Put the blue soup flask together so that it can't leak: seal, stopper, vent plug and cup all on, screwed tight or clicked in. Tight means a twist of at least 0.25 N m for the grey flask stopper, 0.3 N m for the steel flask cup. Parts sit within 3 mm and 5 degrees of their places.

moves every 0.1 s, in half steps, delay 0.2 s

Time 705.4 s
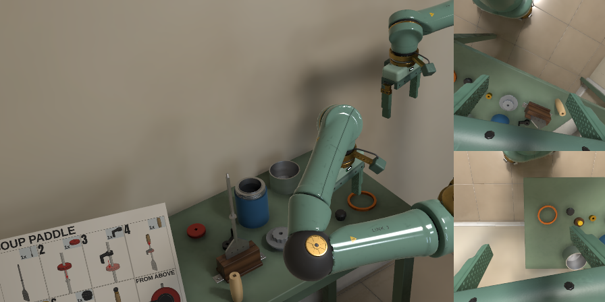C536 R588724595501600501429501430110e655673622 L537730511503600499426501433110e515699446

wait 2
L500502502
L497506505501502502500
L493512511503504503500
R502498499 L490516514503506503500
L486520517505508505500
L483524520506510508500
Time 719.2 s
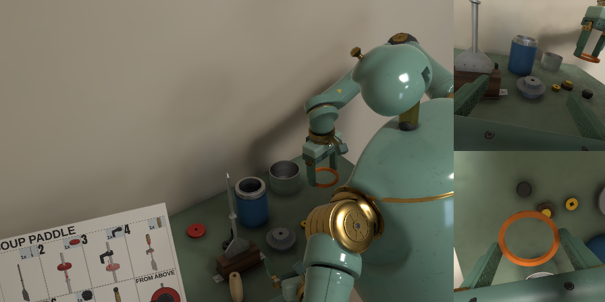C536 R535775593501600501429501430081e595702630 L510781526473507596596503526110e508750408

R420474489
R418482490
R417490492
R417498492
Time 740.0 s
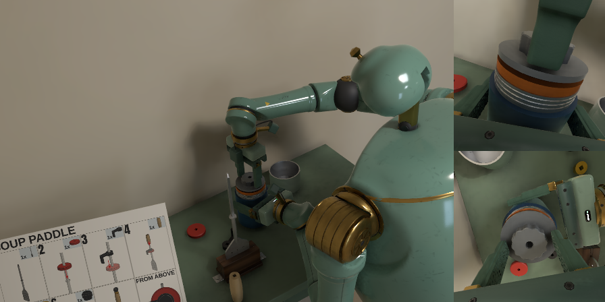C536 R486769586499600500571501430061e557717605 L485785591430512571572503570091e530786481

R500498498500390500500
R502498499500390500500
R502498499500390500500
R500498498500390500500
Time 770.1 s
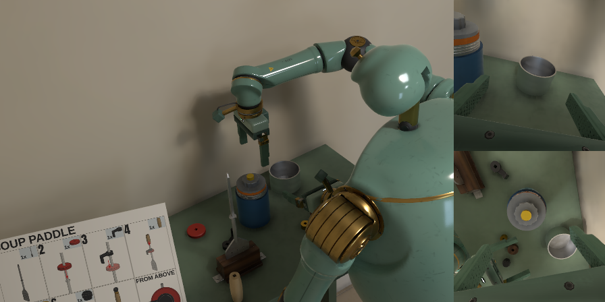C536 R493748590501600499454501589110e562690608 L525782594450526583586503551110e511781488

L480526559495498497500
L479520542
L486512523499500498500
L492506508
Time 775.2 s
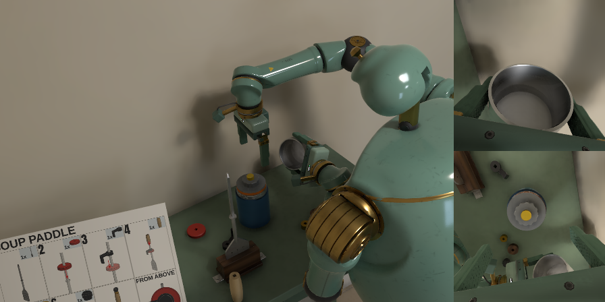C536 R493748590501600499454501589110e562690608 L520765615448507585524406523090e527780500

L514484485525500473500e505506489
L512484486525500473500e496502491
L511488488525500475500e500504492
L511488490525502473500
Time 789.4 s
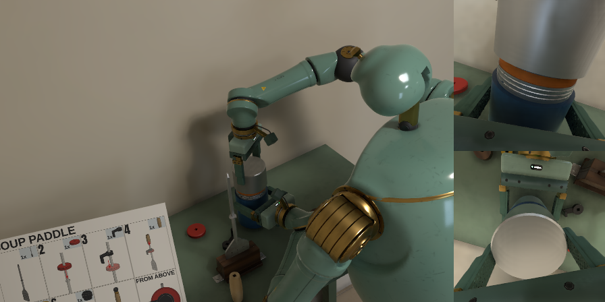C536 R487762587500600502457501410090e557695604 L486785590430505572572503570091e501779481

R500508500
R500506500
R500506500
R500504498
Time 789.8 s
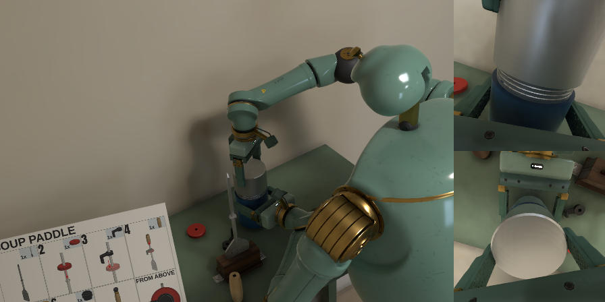C536 R487764587500600502457501410090e557696604 L486785590430505572572503570091e501779481

R500502498
hold
hold
hold
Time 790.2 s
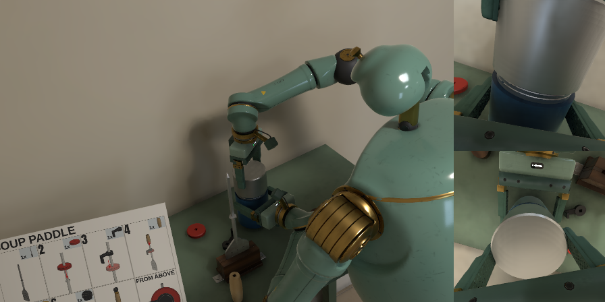C536 R487765587500600502457501410090e557697604 L486785590430505572572503570091e501779481

R502502500
R502504500
R502504500
hold
R502502500
hold
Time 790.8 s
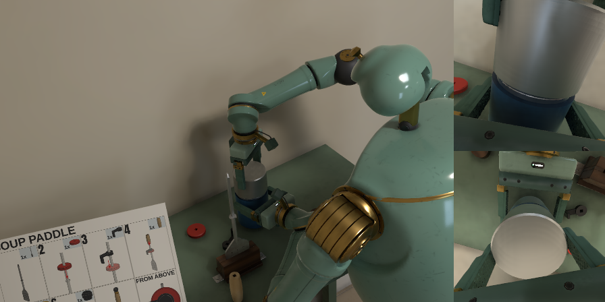C536 R487766587500600502457501410090e557697604 L486785590430505572572503570091e501779481

hold
R500500498
R500502498500504500500
R502502499500522500500
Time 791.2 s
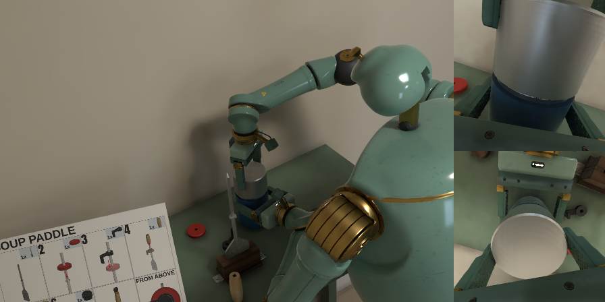C536 R487766587500600502457501410090e557697605 L486785590430505572572503570091e501779481

R502502499500544500500
R502502499500568500500
R502502499500584500500
R502502499500590500500
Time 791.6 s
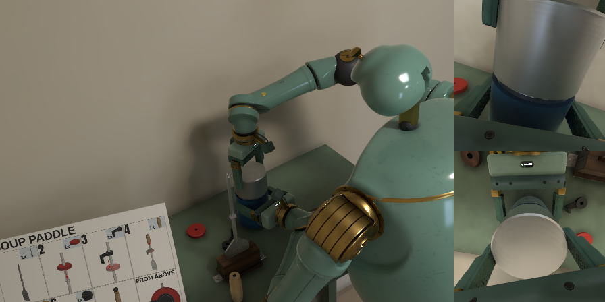C536 R487766587500600502439501421090e557697605 L486785590430505572572503570091e501779481

R500502498498592500500e501518504
R500502498498592500500
R500502498500592500500
R500502498500592500500
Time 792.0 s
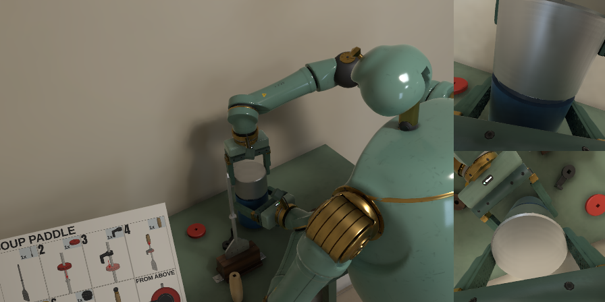C536 R488766588501600501404501473090e557699605 L486785590430505572572503570091e501779481

R500502498500594500500
R500502498500594500500
R502502499500592500500
R502502499500592502500
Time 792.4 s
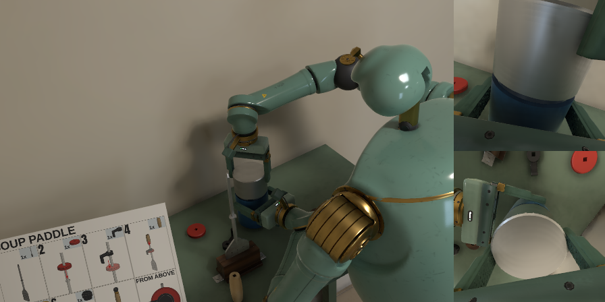C536 R488766588501600500407501538090e557701605 L486785590430505572572503570091e501779481

R500502498500592500500
R500502498500592500500
R500502498500592500500
R500502498500592502500
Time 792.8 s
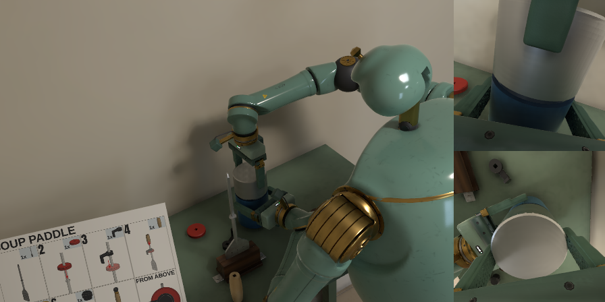C536 R489766587501600500450501586090e557703605 L486785590430505572572503570091e501779481

R500500498500590502500
R500502498500574500500
R500502500500554500500
R502502500500530500500
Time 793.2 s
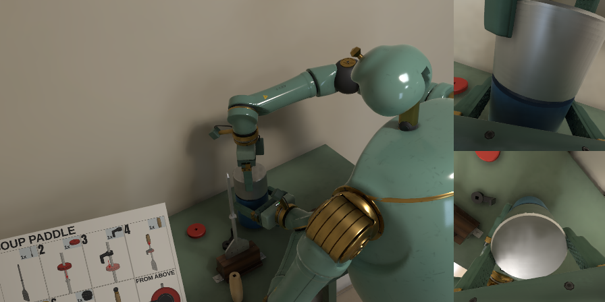C536 R489767586500600499511501599090e557704606 L486784590430505572572503570091e501779481

hold
R500502500500502500500
hold
hold
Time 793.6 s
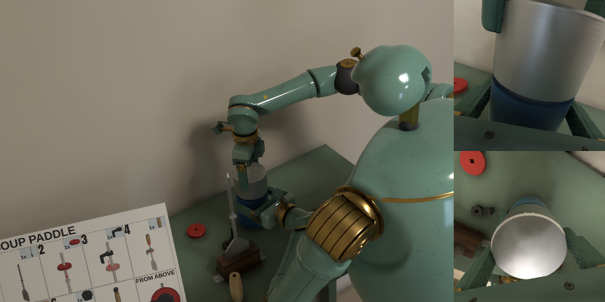C536 R489767586500600499529501596090e557705606 L486785590430505572572503570091e501779481

R500500498500522500500
R500502498500546500500e500514500
R500502498500568500500
R500502498500582500500
R500502500500590500500
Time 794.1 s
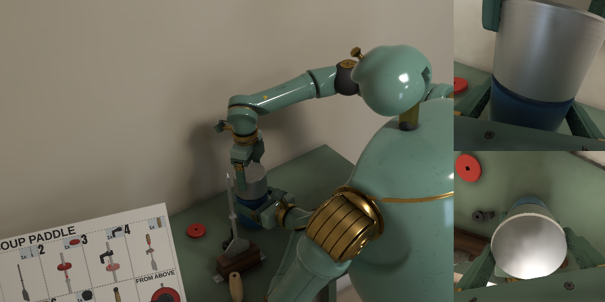C536 R489767586500600499544501590090e557706606 L486785590430505572572503570091e501779481

R502502499500592500500
R500502498500592500500
R500502498500592500500
R500502498500592500500
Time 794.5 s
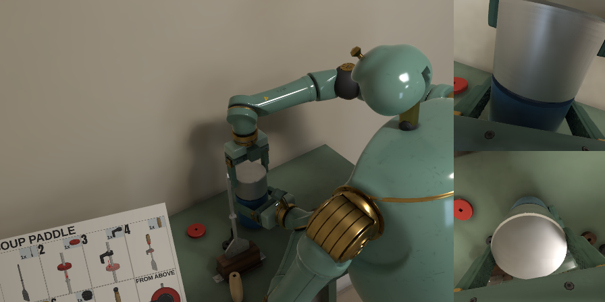C536 R488767586499600499588501547090e557709606 L486785590430505572572503570091e501779481

R500502498500590500500
R500502498500590500500e499524498
R500502498500592500500
R502502499500592500500
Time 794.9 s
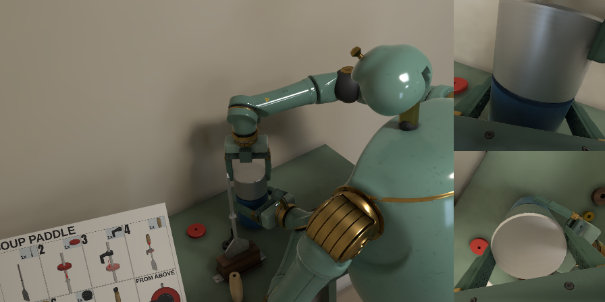C536 R487767586499600500599501484090e557711606 L486785590430505572572503570091e501779481

R502502499500592500500
R502502499500590500500
R502502499500590500500 L500500500
R502502499500592500500
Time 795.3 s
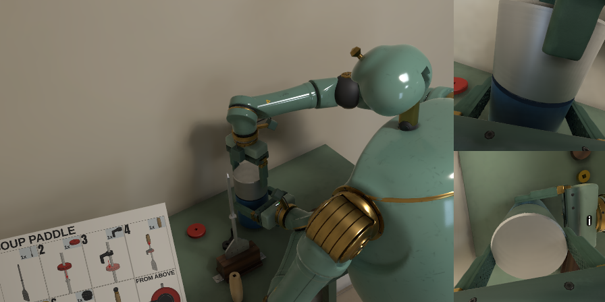C536 R487767586499600501568502426090e557715606 L486785590430505572572503570091e501779481

R502502500500590500500
R502502500500574500500
R502502500500552500500
R502502499500528500500
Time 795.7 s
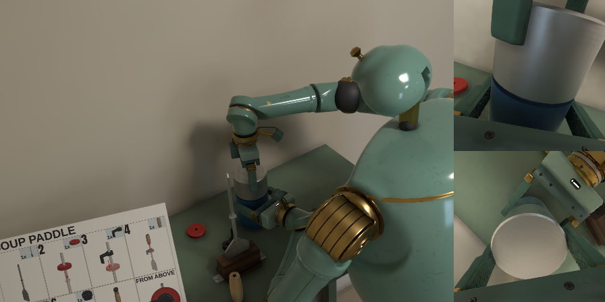C536 R487767587499600502509502400090e557719605 L486784590430505572572503570091e501779481

hold
R502502499500502500500
hold
hold
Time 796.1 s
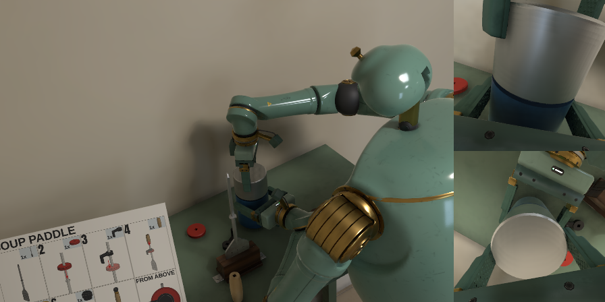C536 R487767587499600502484501401090e558720605 L486784590430505572572503570091e501779481

R502502500500498500514
R502500500500498500512
hold
R500498500500500500500
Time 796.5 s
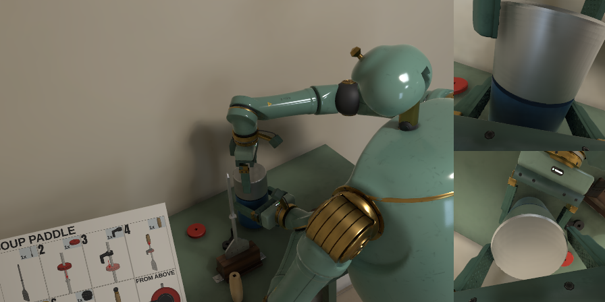C536 R487767587499600502484501401104e558720605 L486785590430505572572503570091e501779481

hold
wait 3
R500498498500474500500
R500500498500444500500
R502500500500416500500
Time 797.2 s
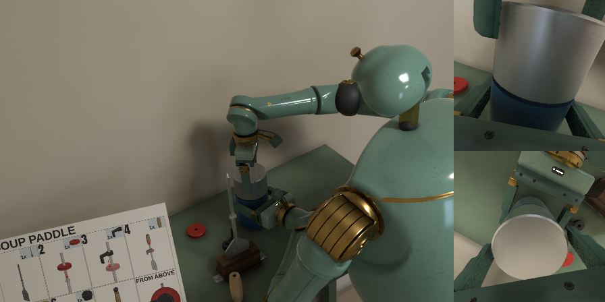C536 R487767587499600501486501401102e558720605 L486785590430505572572503570091e501779481

R502500500500400500500
R500498498500392500500
R500498498500390500500
R500498500500390500500
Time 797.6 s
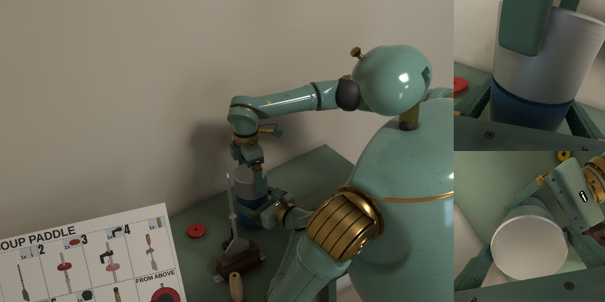C536 R487767586499600501546501411102e558717606 L486785590430505572572503570091e501779481

R500498500500390500500e501486502
R500498500500390500500
R500498500502390500500
R498498500502390500500
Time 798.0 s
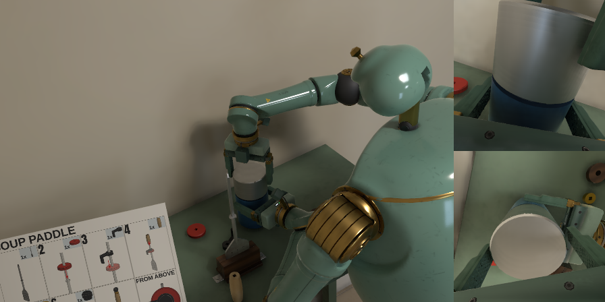C536 R488767586499600500596501471102e558713606 L486785590430505572572503570091e501779481

R500500498500390500500
R500500498500390500500
R500498500500390500500
R500498500500390500500
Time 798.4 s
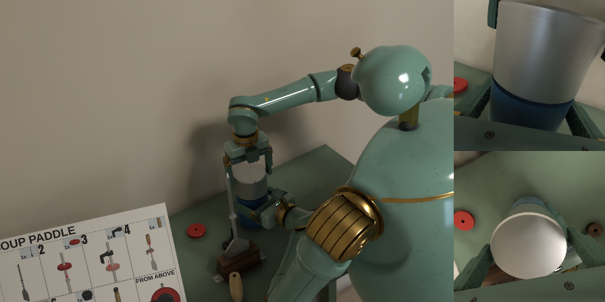C536 R488767586499600499587501549102e557709606 L486785590430505572572503570091e501779481

R500500500500390500500
R500500500500390500500
R500498500500390500500
R502498500500390500500e500494500
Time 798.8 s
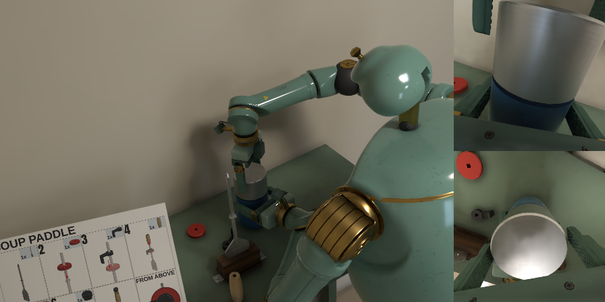C536 R489767586500600499526501596102e557706606 L486785590430505572572503570091e501779481

R500500500500390500500
R500502500500390500500
R500500500500390500500
R500498498500390500500
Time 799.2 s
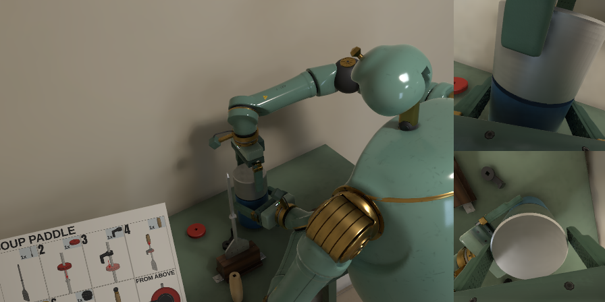C536 R489767587501600499449501586102e557704606 L486785590430505572572503570091e501779481

R500498498500390500500
R500498498500390500500
R500498500500390500500
R500498498500390500500
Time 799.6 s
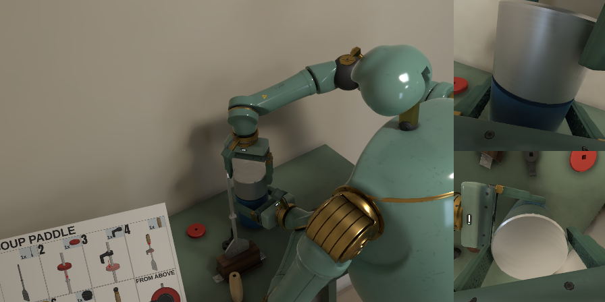C536 R488767588501600500403501524102e557701605 L486785590430505572572503570091e501779481

R500498498500390500500
R500498498500390500500
R500498500500394500500
R500500500502412500500
